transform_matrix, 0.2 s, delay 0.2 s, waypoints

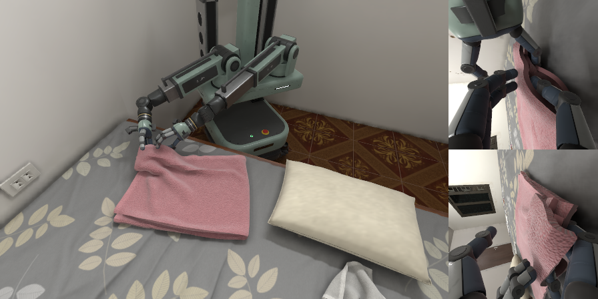R 362 -660 86, 93 -20 -31, -30 6 -95, 88, tips 0 -53 146, 12 52 147, -12 52 147. L 342 -596 77, 16 -93 -34, -5 33 -94, 18, tips 0 19 145, 12 -17 147, -12 -17 146. Camera 1068 -612 775, -63 28 -73, 39 92 1
right matrix: -0.213 -0.301 0.930 0.362 -0.977 0.060 -0.204 -0.660 0.005 -0.952 -0.307 0.086; gripper: 0.088; thumb: 0.000 -0.053 0.146; index: 0.012 0.052 0.147; middle: -0.012 0.052 0.147
left matrix: -0.986 -0.054 0.156 0.342 -0.165 0.332 -0.929 -0.596 -0.002 -0.942 -0.337 0.077; gripper: 0.018; thumb: 0.000 0.019 0.145; index: 0.012 -0.017 0.147; middle: -0.012 -0.017 0.146

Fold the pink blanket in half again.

right matrix: -0.213 -0.301 0.930 0.362 -0.977 0.060 -0.204 -0.659 0.006 -0.952 -0.307 0.087
left matrix: -0.986 -0.053 0.156 0.341 -0.164 0.332 -0.929 -0.597 -0.002 -0.942 -0.336 0.082; thumb: 0.000 0.018 0.145; middle: -0.012 -0.018 0.146
